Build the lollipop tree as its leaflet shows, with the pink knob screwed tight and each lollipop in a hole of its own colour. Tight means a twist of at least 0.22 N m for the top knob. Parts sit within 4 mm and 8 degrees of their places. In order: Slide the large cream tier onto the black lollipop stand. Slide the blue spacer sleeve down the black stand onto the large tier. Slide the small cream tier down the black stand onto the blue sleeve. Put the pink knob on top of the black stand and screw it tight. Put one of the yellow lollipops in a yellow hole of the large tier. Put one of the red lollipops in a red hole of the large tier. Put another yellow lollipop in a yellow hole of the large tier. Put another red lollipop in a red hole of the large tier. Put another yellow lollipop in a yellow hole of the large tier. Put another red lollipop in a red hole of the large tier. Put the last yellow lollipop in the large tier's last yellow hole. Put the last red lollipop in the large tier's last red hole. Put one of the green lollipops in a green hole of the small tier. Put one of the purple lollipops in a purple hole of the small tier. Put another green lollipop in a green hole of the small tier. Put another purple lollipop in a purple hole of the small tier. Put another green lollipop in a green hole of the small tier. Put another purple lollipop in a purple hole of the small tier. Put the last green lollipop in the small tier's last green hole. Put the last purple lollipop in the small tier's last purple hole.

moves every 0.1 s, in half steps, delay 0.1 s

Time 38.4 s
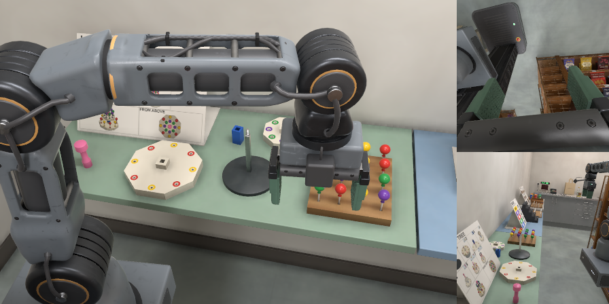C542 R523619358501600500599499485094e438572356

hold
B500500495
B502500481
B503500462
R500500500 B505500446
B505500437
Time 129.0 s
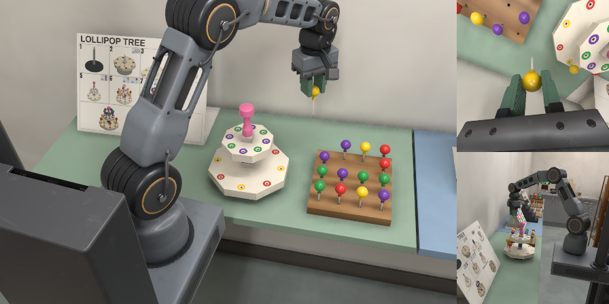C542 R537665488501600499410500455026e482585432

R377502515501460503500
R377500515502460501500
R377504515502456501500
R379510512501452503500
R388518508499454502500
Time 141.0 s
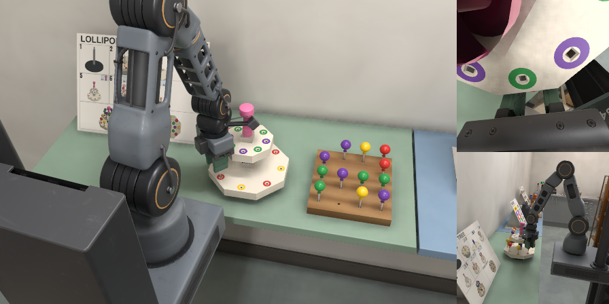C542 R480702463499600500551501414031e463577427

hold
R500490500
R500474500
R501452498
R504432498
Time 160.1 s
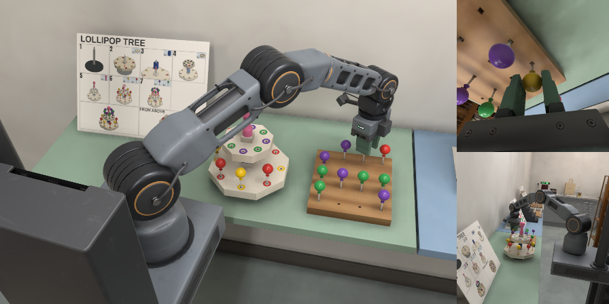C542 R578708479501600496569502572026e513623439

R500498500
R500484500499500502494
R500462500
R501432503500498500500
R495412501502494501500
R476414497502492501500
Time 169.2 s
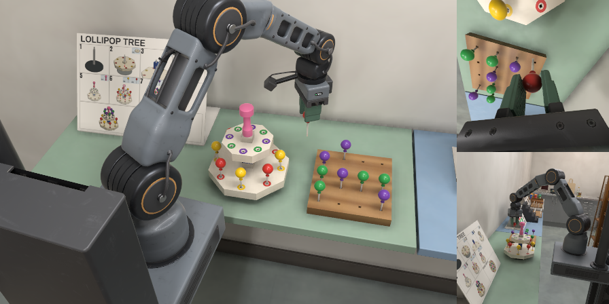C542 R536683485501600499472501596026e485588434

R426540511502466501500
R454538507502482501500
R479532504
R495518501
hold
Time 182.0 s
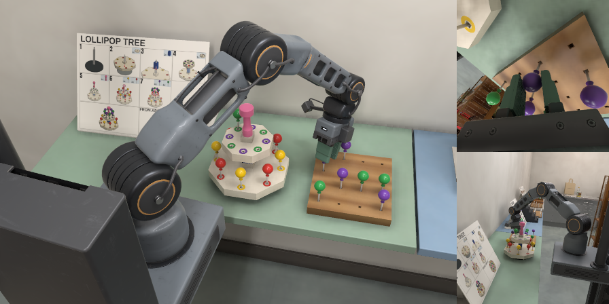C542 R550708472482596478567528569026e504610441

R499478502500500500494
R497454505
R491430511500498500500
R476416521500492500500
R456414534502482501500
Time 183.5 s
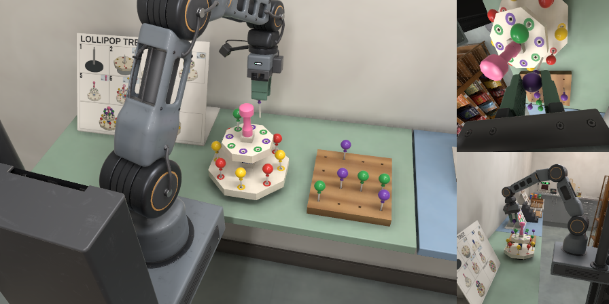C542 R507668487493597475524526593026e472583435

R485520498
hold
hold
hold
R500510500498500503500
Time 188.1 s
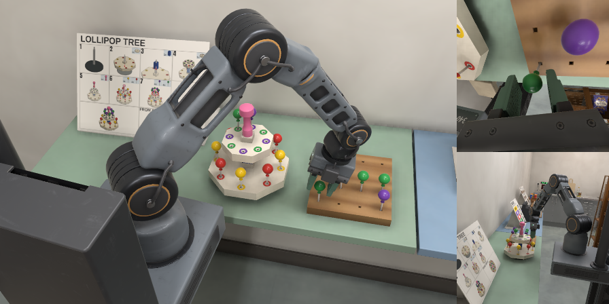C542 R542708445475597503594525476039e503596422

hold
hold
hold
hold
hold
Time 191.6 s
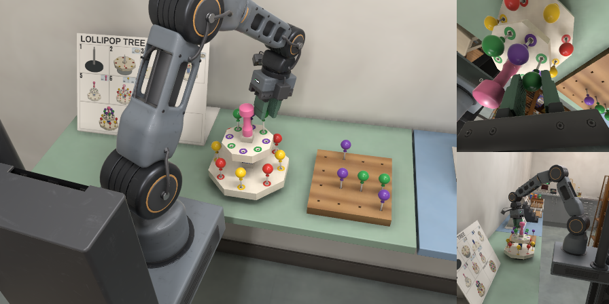C542 R511677480476596485582528549026e477583432

R500514500
hold
hold
R500502500500500500515
R500502500500500500509
hold
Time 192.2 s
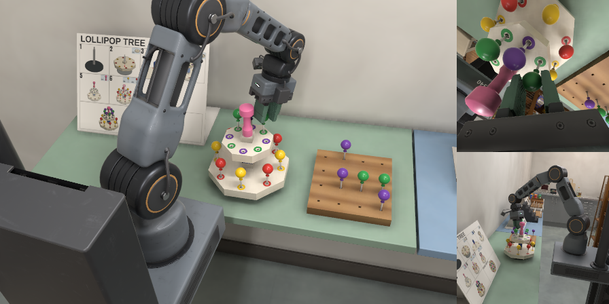C542 R510680480476596485582528550026e478584433

hold
hold
hold
R502490501
R505476503
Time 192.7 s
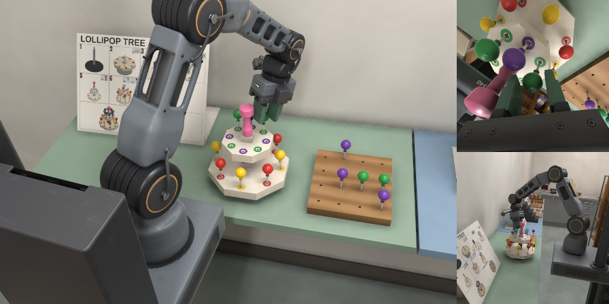C542 R510680480476596485582528550035e478584433

R517466499499506497504
R534466490499516497500
R552478475500524496500
R566500463499528495500
R566516460499536495500
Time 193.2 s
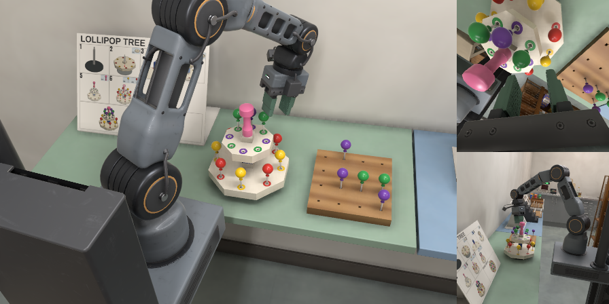C542 R519673477477597488589526539039e479583430

R554522467500542493500
R544524473499552490500
R543526475499564490500
R548528475500572493500
R551532472500574496500
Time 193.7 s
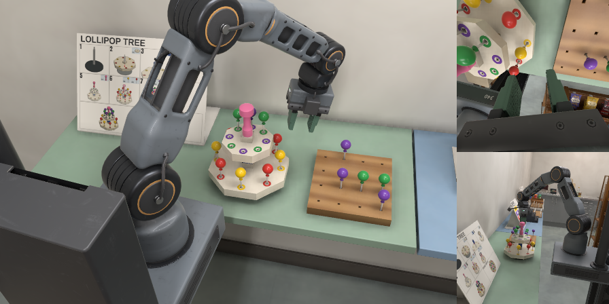C542 R533679469480598498598520493039e485585427

R555536470502574497500
R560540466504574498500
R564544464503572499500
R567548461503570502500
R560548466502558504500
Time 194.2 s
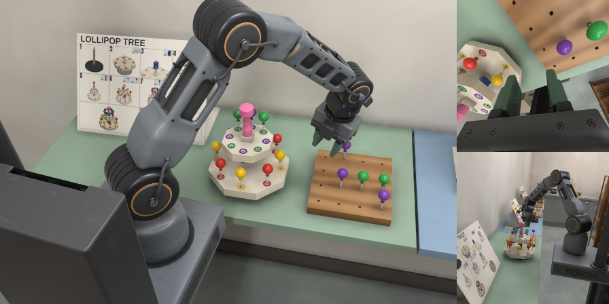C542 R549690460485598512572520433039e495589423

R546544474502542504500
R526544488502526501500
R513550498
R502552504
R497544505
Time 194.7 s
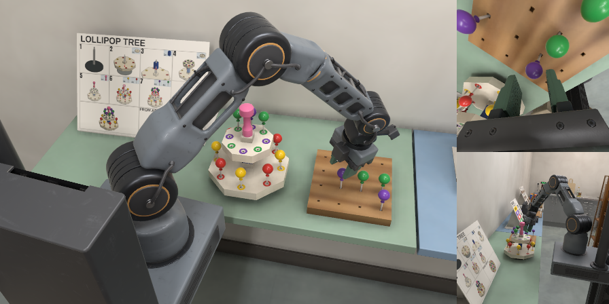C542 R557703455487597518550522416039e505597422

R497528505
R498512503
hold
R500500500
hold
R498498499500500500495
R497496498502500501500
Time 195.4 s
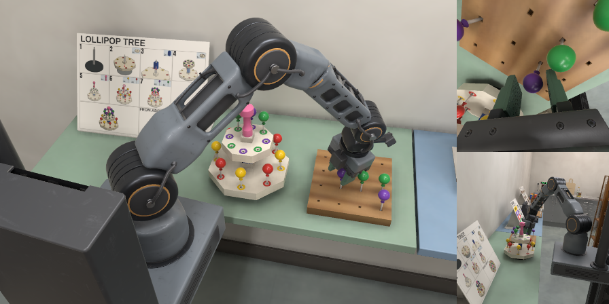C542 R557708456487597518550522416039e507601423

R498496499502500501482
hold
hold
hold
hold
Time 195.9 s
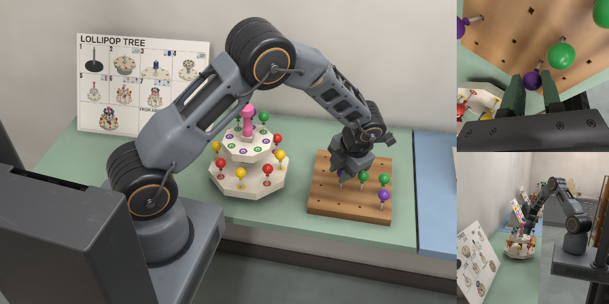C542 R557707456487597519550523416026e507600423

hold
R500490500500500500494
R500472500
R493452503500498500500
R481436508500494500500
R457430517500484500500
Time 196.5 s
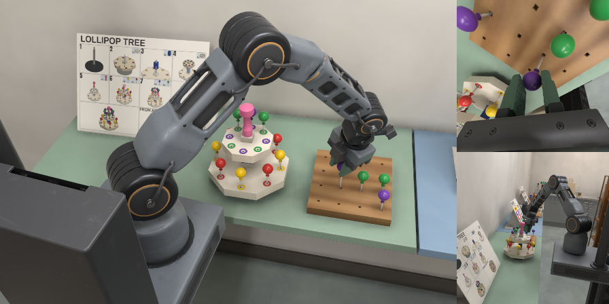C542 R556700457487597519551523417026e504597422

R427432524500468500500
R404436531500452500500
R395436535500442500500
R392434536501440503500
R391434535502440504500
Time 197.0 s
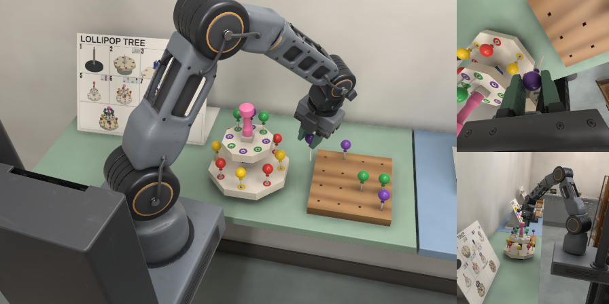C542 R534682464482597513578522442026e488584421

R399438533504446505500
R414446528504456505500
R437468520502470504500
R464494513501484503500
R484508507
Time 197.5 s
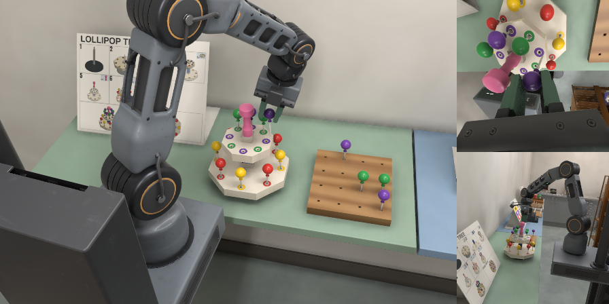C542 R512670471476597506594525476026e472577419

R496508502
hold
hold
R500508500502500504500
R498516499501500505500
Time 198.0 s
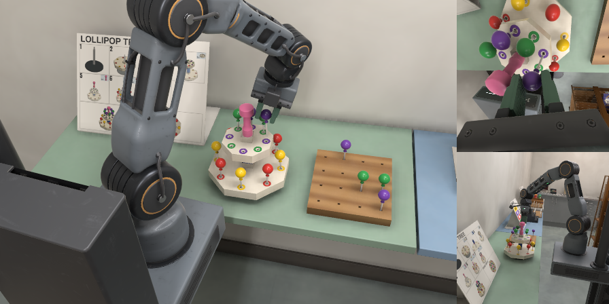C542 R511671471475597506594526477026e472577419

R499524497501500505500
R500528500
R500530500
R500528500
R500516500
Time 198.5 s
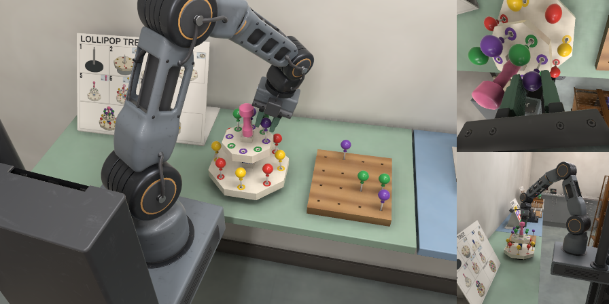C542 R511678471472596507593529477026e475578422

R500506500
hold
hold
R500500500500500500514
R500500500500500500509
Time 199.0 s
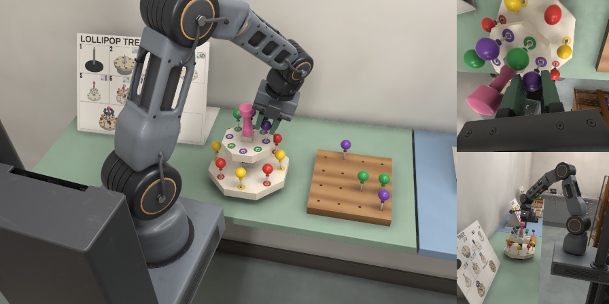C542 R511679471472596507593529477026e476579422

hold
hold
hold
hold
R503492499
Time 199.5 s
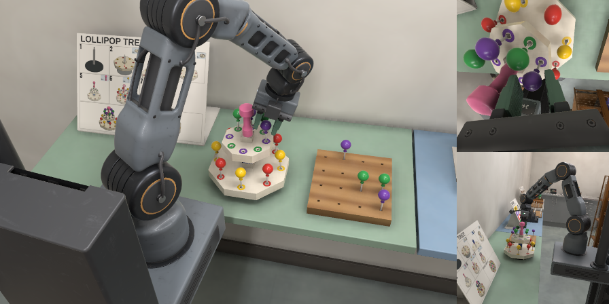C542 R511679471472596507593529477035e476579422

R508474498
R528464491498506499504
R556466480497514498500
R576484473497520498500
R585506471497522498500
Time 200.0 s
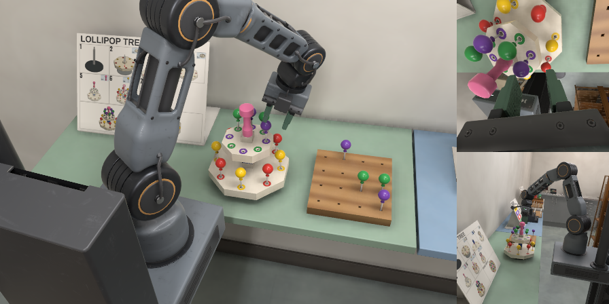C542 R519673468473596508591528471039e476578420

R585526471496532495500
R582534472494552494500
R587542471494568494500
R598550468495574492500
R607558466497574493500
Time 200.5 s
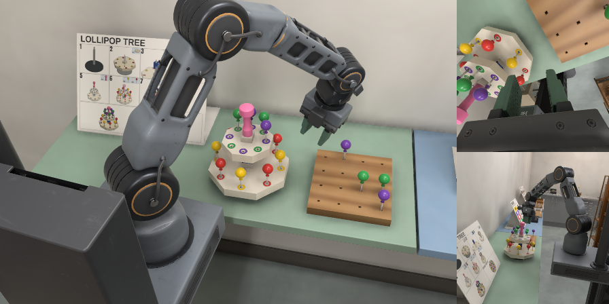C542 R542681460481597514571523433039e488584420

R608562464500568496500
R597562467501556498500
R578556474501544498500
R554554488501528498500
R529556499499512497500
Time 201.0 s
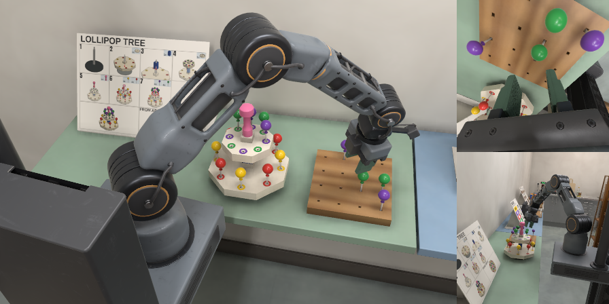C542 R567696452492598521529522407039e505596419

R513556505
R502550508
R499534506
hold
R499502502
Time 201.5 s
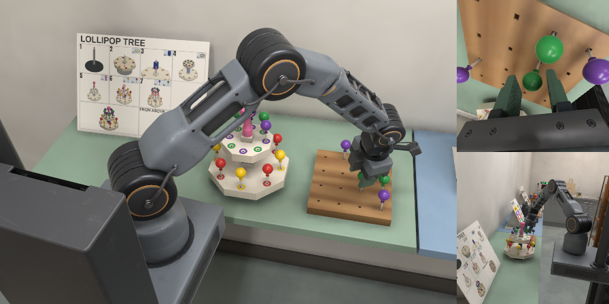C542 R569708453493598520527521406039e511604421

hold
hold
R500498500503502499495
R497496501503502499482
hold
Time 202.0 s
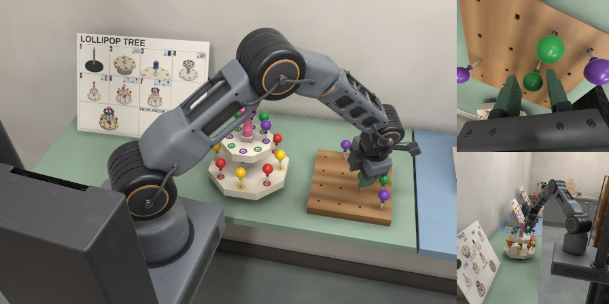C542 R569707453494597521526522406039e511604421

hold
hold
hold
hold
R500498500
R500482500500500500494
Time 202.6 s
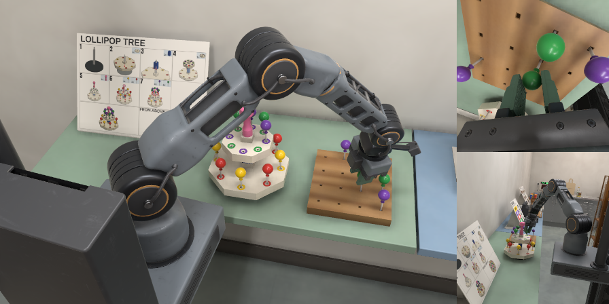C542 R569707454494597522526522406026e511604421

R497462501
R486442503500498500500
R470434508
R436438513500494500500
R404446517502488501500
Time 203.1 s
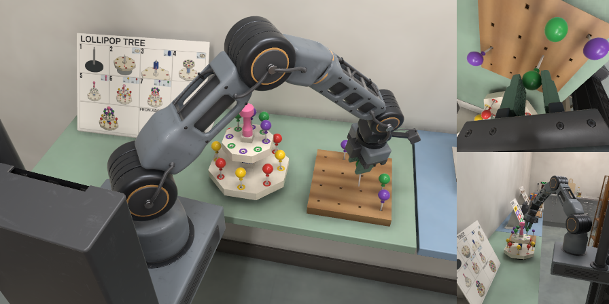C542 R566696454494597522527523406026e505597420

R387448518501486503500
R383448521501484503500
R381448520503484502500
R381448520503484502500
R381448520502484504500
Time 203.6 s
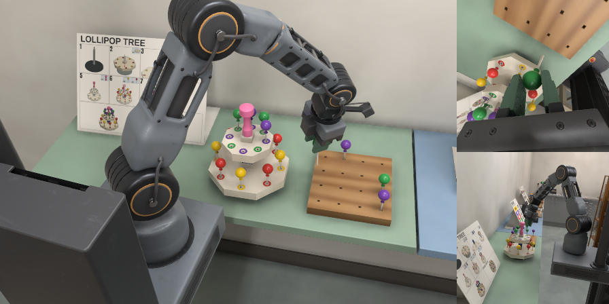C542 R537682459491597522538524411026e483581417

R383448521501484503500
R394454518502486501500
R412464515503490502500
R443486510
R471506506501498503500
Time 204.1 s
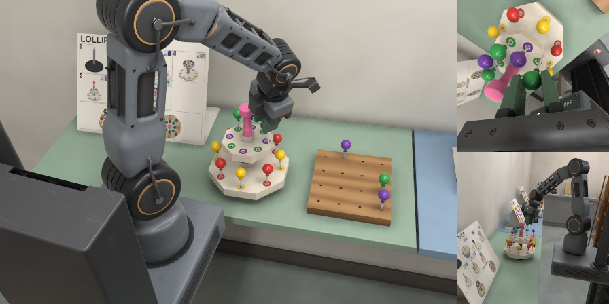C542 R509670464488597523549526417026e462573409

R490512501
hold
R500500500
hold
hold
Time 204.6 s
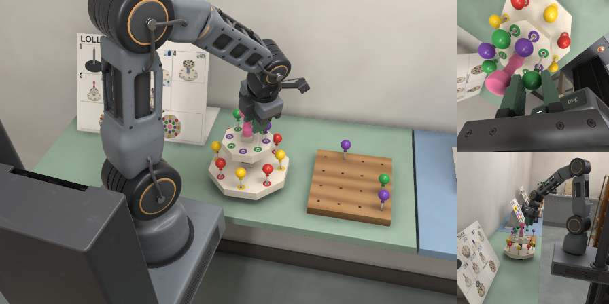C542 R505671464486596523549527417026e460572408

hold
R500508500502500501500
R500516500504500505500
R500522500
R500526500
R500530500
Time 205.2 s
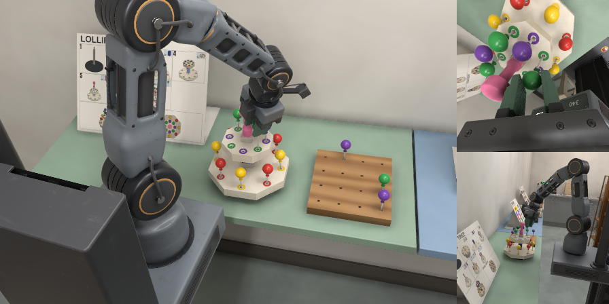C542 R505675464484596524549529418026e462573410

R500528500
R500516500
hold
hold
R500500500500500500514
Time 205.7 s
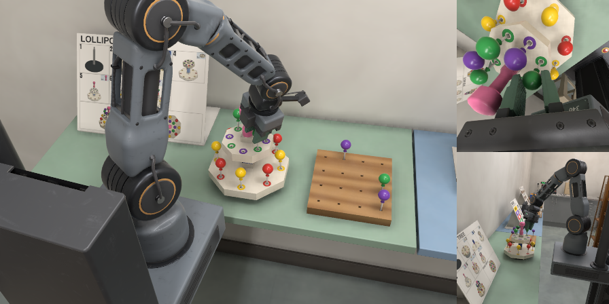C542 R505679464484596524549529418026e465574412

R500500500500500500509
hold
hold
R502490497
R506474494
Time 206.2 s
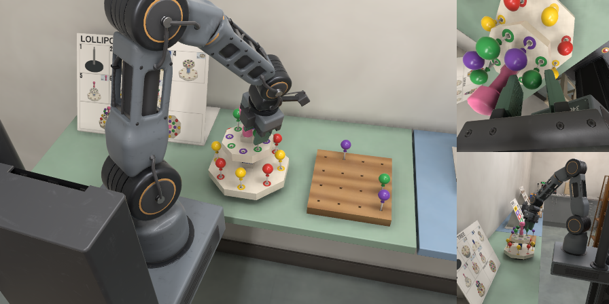C542 R505679464484596524549529418035e465574412

R523464497500504500504
R547468507498512499500
R570484519496520500500
R584508527496522500500
R589526530494532499500
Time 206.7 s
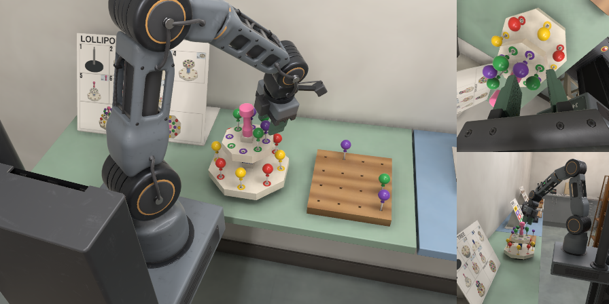C542 R516673466487596524540527413039e467574412

R586534528492552498500
R588542529491568495500
R597552532492576493500
R607560536495574492500
R610564538500568493500
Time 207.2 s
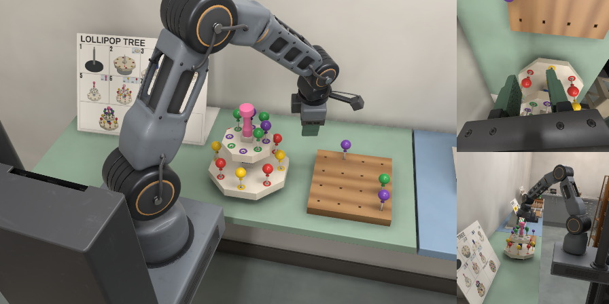C542 R541684474502598521490521403039e483582423

R599562533501556494500
R580556527501542494500
R555552521501528494500
R534554518
R520554514
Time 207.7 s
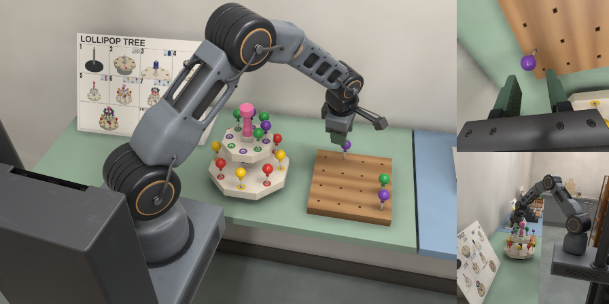C542 R561699482514597518454523414039e499598433

R512548512
R505532508
R501514503
hold
hold
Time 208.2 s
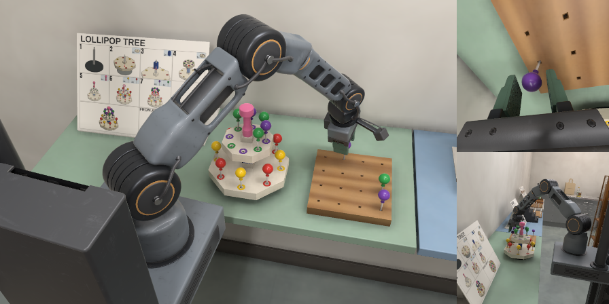C542 R564708484514597519454523414039e503605437

hold
R501498503501500503495
R501498503501500503482
hold
hold
hold
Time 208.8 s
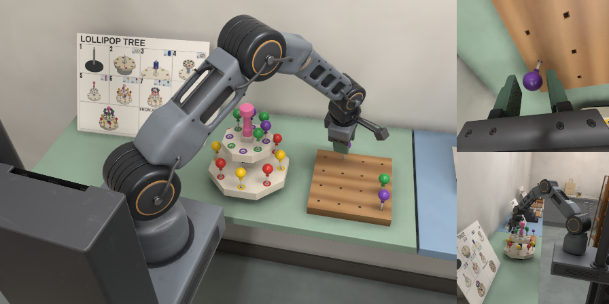C542 R564707484513597519454523414039e504605437

hold
hold
R500496500
R499484502500500500494
R497466501
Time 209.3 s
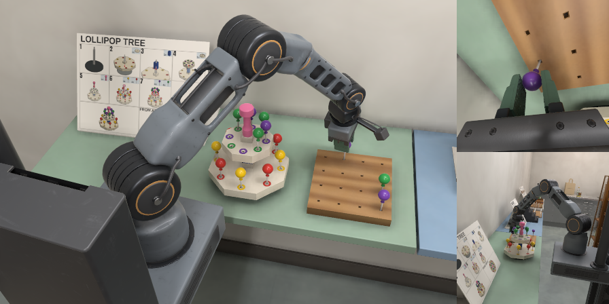C542 R564707484513597519454523414026e503605437

R490444497
R479428492
R456420481500496500500
R432424466502494501500
R420424459502492501500
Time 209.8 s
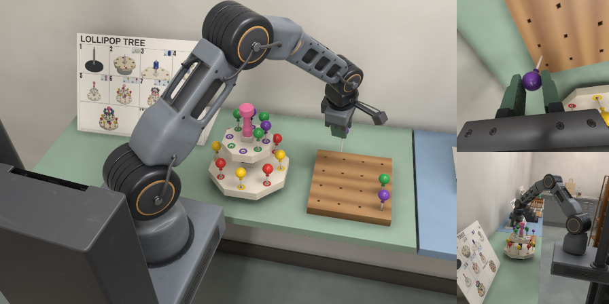C542 R559692482513597519455523414026e496594432

R416424457501490503500
R415424459501488503500
R415424459501488503500
R415424459501488503500
R413428458501488503500
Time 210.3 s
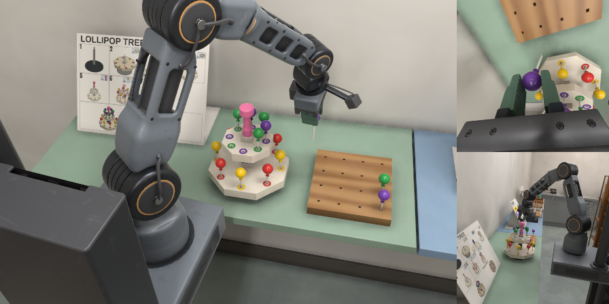C542 R537672471511597522462525411026e475577417

R409432462501486503500
R404438466502484501500
R403456475502488501500
R403480486501492503500
R412512503501494503500
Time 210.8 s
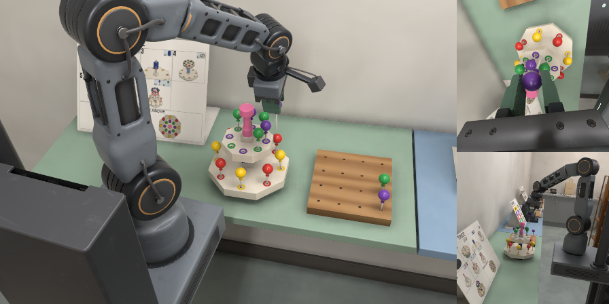C542 R513655461508597525473526407026e450571399

R425538516501494503500
R450556517
R473564510500498500500
R488558504
R496544502
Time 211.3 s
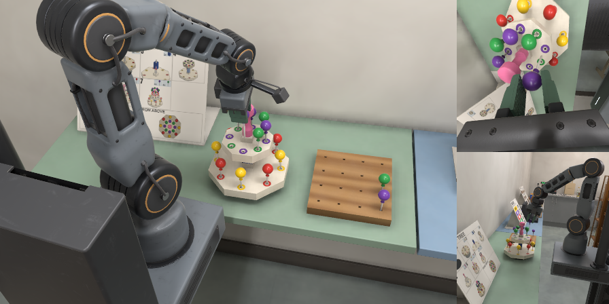C542 R496665463506597525476526406026e447571396

R500524500
hold
hold
hold
R499504502
